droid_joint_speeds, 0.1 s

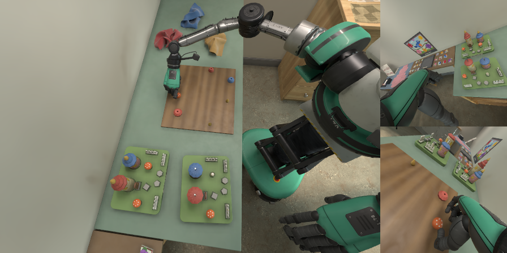R joints 87 71 -90 62 130 -65 -79, 538 -475 40, 0 0 -100, 54 84 0, 25, tips 17 19 106, 16 75 107, 6 44 74, -10 40 66, -21 39 59. L joints 99 47 -45 123 75 -115 62, 438 153 361, 0 0 -100, -100 0 0, 96, tips 15 12 123, 21 -106 124, 4 -106 125, -13 -107 122, -28 -104 102. Torso joints 187. Base. Camera 655 30 797, -12 -37 -92, -92 39 -3

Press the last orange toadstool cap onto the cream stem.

[-0.06, -0.06, 0.01, -0.10, 0.04, 0.01, -0.07, 0.74, 0.000, 0.000, 0.000, 0.000, 0.000, 0.000, 0.000, 0.000, 0.000, 0.000, 0.000, 0.000, 0.000, 0.000, 0.000, 0.00, 0.00, 0.00, 0.00, 0.00, 0.00, 0.00, 0.00, 0.000, 0.000, 0.000, 0.000, 0.000, 0.000, 0.000, 0.000, 0.000, 0.000, 0.000, 0.000, 0.000, 0.000, 0.000, 0.000, 0.000, 0.000, 0.00]
